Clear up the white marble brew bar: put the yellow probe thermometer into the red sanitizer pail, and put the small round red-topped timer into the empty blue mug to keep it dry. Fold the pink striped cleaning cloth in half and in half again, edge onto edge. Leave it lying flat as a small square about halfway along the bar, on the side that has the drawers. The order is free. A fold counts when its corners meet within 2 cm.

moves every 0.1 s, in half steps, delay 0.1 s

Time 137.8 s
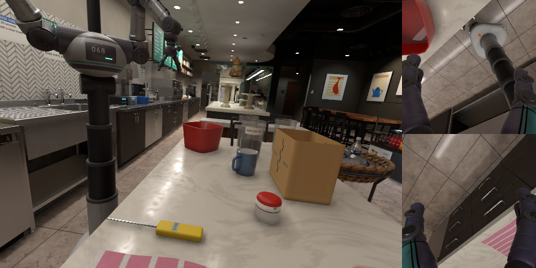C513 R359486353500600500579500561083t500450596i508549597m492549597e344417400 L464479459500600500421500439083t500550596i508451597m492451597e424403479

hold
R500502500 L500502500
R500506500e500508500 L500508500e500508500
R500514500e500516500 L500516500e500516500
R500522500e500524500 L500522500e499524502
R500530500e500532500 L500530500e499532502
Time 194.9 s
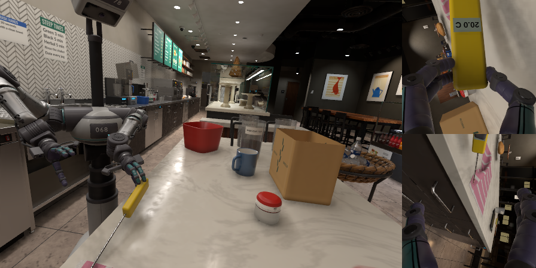C513 R418553359579537451532407480083t500450596i508549597m492549597e343503396 L466560358564537433496589545026t500520596i508482595m492483595e434533442

L500500507510500497500
L502500514
L505500521t500469482i500525489m500519493
L506502529
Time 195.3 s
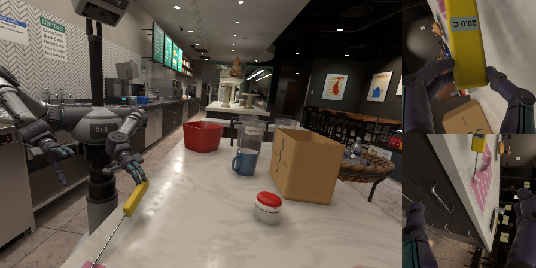C513 R418553359579537451532407480083t500450596i508549597m492549597e343503396 L466560360565539434497588548026t500520596i508482595m492483595e435530442

L505502531
L506500529
L506500529
L506502529
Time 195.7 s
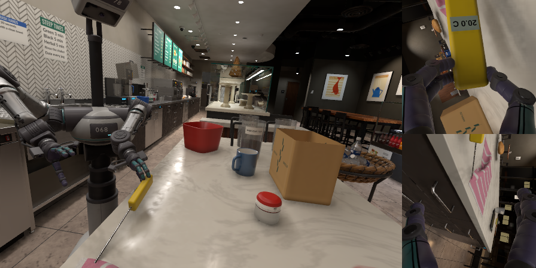C513 R418553359579537451532407480083t500450596i508549597m492549597e343503396 L467560366565539434497588548026t500520596i508482595m492483595e437524445

L504502528
L504500528
L504500525
L503500520
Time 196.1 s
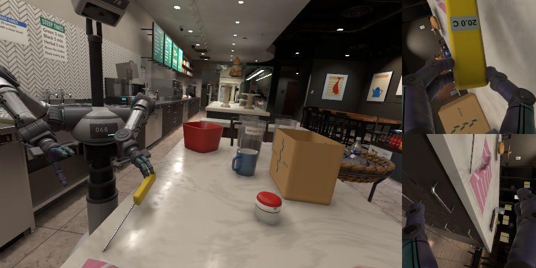C513 R418553359579537451532407480083t500450596i508549597m492549597e343503396 L468560371565539434497588548026t500520596i508482595m492483595e440518448

L502502511
hold
Li500525491m500518494
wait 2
L502500501497500500500t500468480
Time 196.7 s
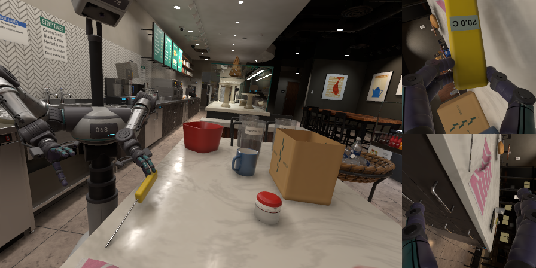C513 R418553359579537451532407480083t500450596i508549597m492549597e343503396 L468560373565539434497588548027t500520596i508482595m492483595e441516449

L502500501490500503500
L499502502484500505500
L499502502478500506500
L500502500475500507500t500470482i500527489m500521492
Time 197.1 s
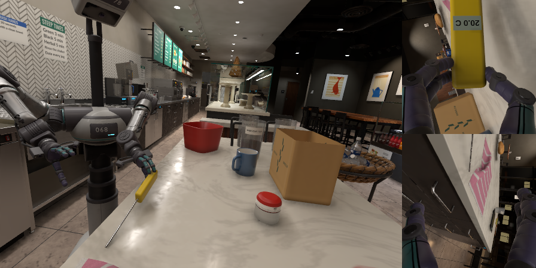C513 R418553359579537451532407480083t500450596i508549597m492549597e343503396 L468560373564532430493593536026t500518595i508480596m492481596e442516450

L500502497475500507500
L499500492478500503500t500472483i500528487m500524490
L496498485483500503500
L493498472
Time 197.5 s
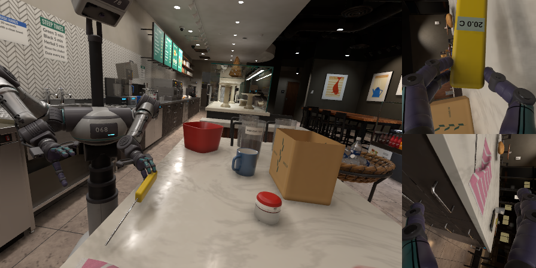C513 R418553359579537451532407480083t500450596i508549597m492549597e343503396 L468560372563523426491597522026t500518595i508480596m492481597e444519450

L491500461497500500500
L489500455
L489498455
L491498461
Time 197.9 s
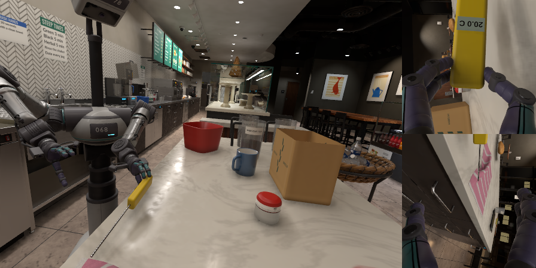C513 R418553359579537451532407480083t500450596i508549597m492549597e343503396 L467560363563522425490597520026t500518595i508480596m492481597e440525446

L494498471
L495498484504500498500
L496498495510500497500
L498498499515500496500
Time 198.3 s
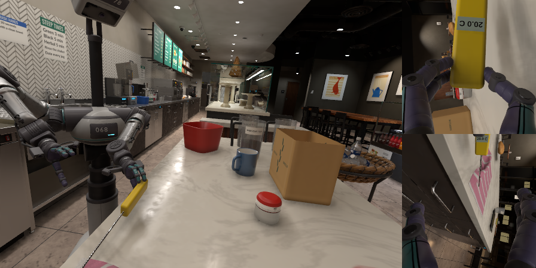C513 R418553359579538451532407480083t500450596i508549597m492549597e343503396 L465560358563523426491597522026t500518595i508480596m492481597e436532443

L502498501518500496500
L500498500521500495500
L500498500521500495500
L500500500521500495500
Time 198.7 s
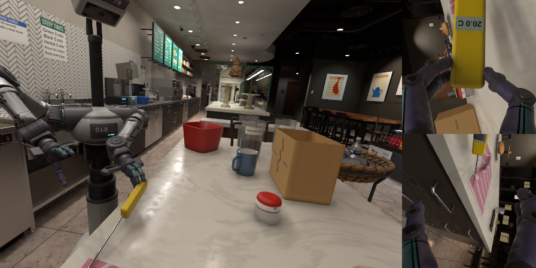C513 R418553359579537451532407480083t500450596i508549597m492549597e343503396 L466560358564532430494593537026t500518595i508480596m492481596e434534442

L500500500521500495500
L497500500518500496500t500472484
L499500502515500496500
L500500503512500497500i500528488m500522492
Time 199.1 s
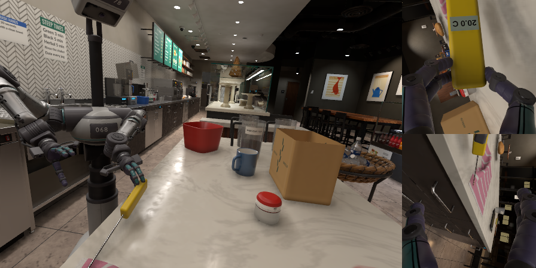C513 R418553359579537451532407480083t500450596i508549597m492549597e343503396 L465560358565538434496589546026t500519595i508480596m492482596e432536441

L499502504
L500502507
Li500527489m500520493
hold
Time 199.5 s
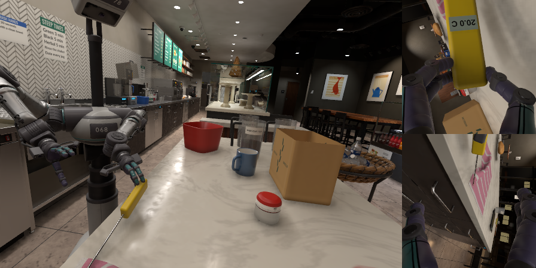C513 R418553359579537451532407480083t500450596i508549597m492549597e343503396 L466560358565539435496587549027t500519596i508481595m492483595e432536441

L499500504
L500500507
L500502507
L500502507
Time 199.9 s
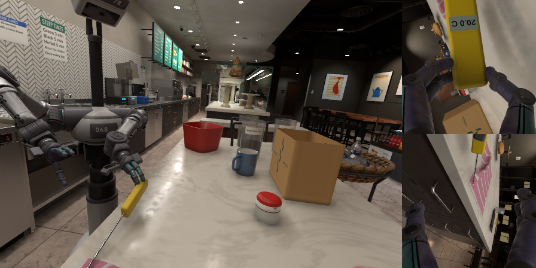C513 R418553359579537451532407480083t500450596i508549597m492549597e343503396 L465560359565539435496587549027t500519596i508481595m492483595e433534442

hold
L501500506
hold
L498500506
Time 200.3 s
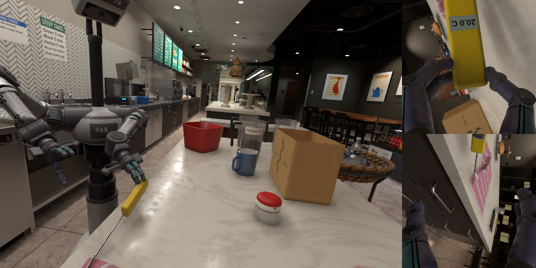C513 R418553359579537451532407480083t500450596i508549597m492549597e343503396 L466560360565539435497587549027t500519596i508481595m492483595e434532442

L498500506
L500500507
L501502506
L501502506
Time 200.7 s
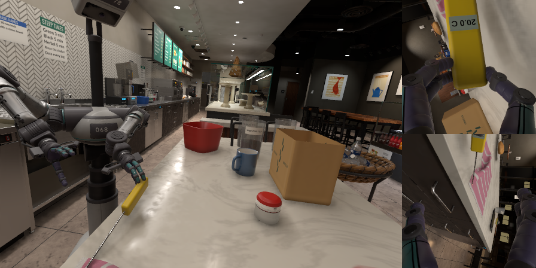C513 R418553359579537451532407480083t500450596i508549597m492549597e343503396 L465560361565539435496587549027t500519596i508481595m492483595e435530443

hold
L499500504
L498500506
L500500507
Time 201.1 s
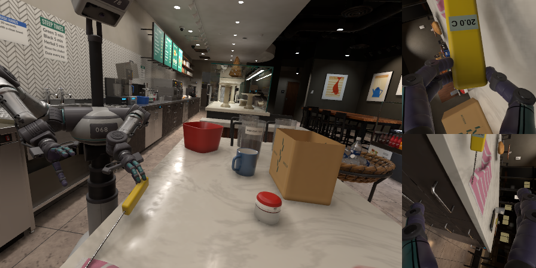C513 R418553359579537451532407480083t500450596i508549597m492549597e343503396 L465560361565539435496587549027t500519596i508481595m492483595e436529443

hold
L501502506t500470482i500526490
hold
L501500506
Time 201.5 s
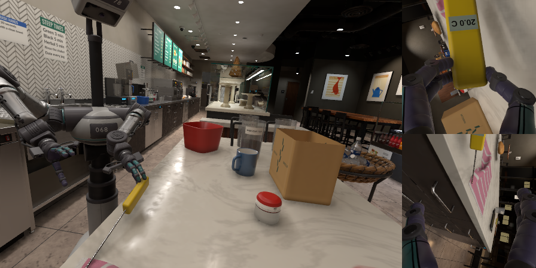C513 R418553359579537451532407480083t500450596i508549597m492549597e343503396 L465560362565539435496587549027t500519596i508481595m492483595e436528443

L499500504
L498500506
hold
L501502506
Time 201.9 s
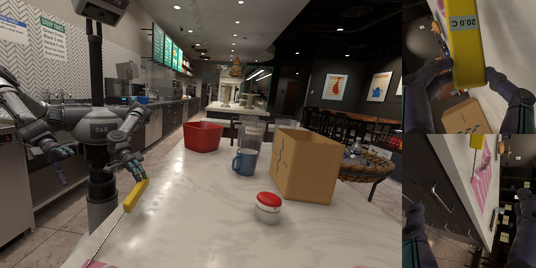C513 R418553359579537451532407480083t500450596i508549597m492549597e343503396 L465560363565539435497587549027t500519596i508481595m492483596e437527444

L501502506
hold
L498500506
hold
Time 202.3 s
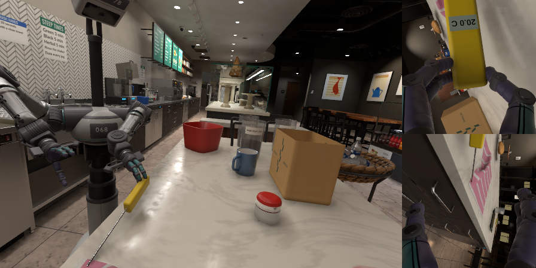C513 R418553359579537451532407480083t500450596i508549597m492549597e343503396 L465560363565539435496587549027t500519596i508481595m492483596e437526444

L501500506
L501502506
hold
L499500504
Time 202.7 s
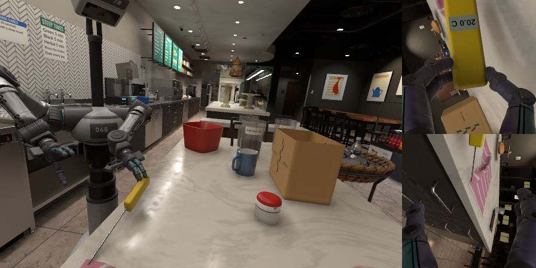C513 R418553359579537451532407480083t500450596i508549597m492549597e343503396 L465560364565539435497587549027t500519596i508481595m492483596e437525444

hold
hold
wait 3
L502506501494500501500
L500512503489500502500
